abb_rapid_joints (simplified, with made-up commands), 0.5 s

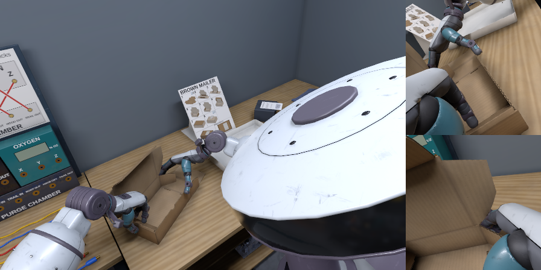R joints 62 38 -37 98 80 -60 35, 730 -61 56, -31 70 -64, 95 29 -15, 119, tips 25 -25 145, 29 143 145, 5 141 147. L joints 77 52 -57 116 74 -63 -9, 639 119 62, 0 0 -100, -46 89 0, 12, tips 22 -33 153, 24 -76 155, 9 -54 90. Torso joints 454. Base. Camera 16 202 808, 70 -42 -57, -56 -82 -9
T_ROB_R: MoveAbsJ [61.6,37.8,-36.7,97.9,79.7,-59.7,34.8], v10, fine, tool0;
T_ROB_R: g_MoveTo 119.0;
T_ROB_R: Set_thumb [25.3,-24.8,145.0];
T_ROB_R: Set_index [28.7,142.6,145.1];
T_ROB_R: Set_middle [5.1,141.1,147.4];
T_ROB_L: MoveAbsJ [76.7,52.1,-57.3,115.8,74.4,-63.0,-8.5], v10, fine, tool0;
T_ROB_L: g_MoveTo 12.2;
T_ROB_L: Set_thumb [22.3,-32.8,153.3];
T_ROB_L: Set_index [23.9,-76.5,154.7];
T_ROB_L: Set_middle [8.8,-54.4,90.4];
Set_torso [454.2];
Set_base [0.0,0.0,0.0];

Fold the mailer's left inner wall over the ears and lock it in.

T_ROB_R: MoveAbsJ [61.2,37.7,-36.5,97.8,80.3,-59.2,33.6], v10, fine, tool0;
T_ROB_R: Set_thumb [21.8,-26.5,143.5];
T_ROB_R: Set_index [29.1,142.4,145.1];
T_ROB_R: Set_middle [5.8,140.8,147.9];
T_ROB_L: MoveAbsJ [76.3,53.3,-57.3,116.6,74.3,-62.4,-8.0], v20, fine, tool0;
T_ROB_L: g_MoveTo 13.5;
T_ROB_L: Set_thumb [22.3,-31.8,153.2];
T_ROB_L: Set_index [23.9,-76.8,154.8];
T_ROB_L: Set_middle [8.8,-54.5,91.3];
